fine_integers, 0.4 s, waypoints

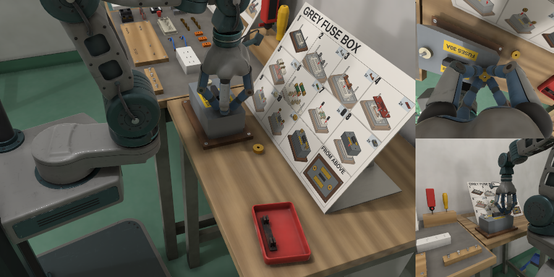R 425 -108 99, 0 0 -100, -56 -83 0, 17, tips 0 -18 155, 18 0 156, 0 18 156, -18 0 157. Base. Camera 29 -737 633, 37 66 -65, 87 -49 0
42514,-10786,9896,30048,-9124,11,1715,0,-1826,15549,1804,0,15628,0,1790,15630,-1812,0,15654,0,0,0

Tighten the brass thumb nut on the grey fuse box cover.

42512,-10788,9987,26561,-16752,-16,266,0,474,14149,-1883,0,12878,0,-1902,12753,1851,0,12885,-3,-3,-2
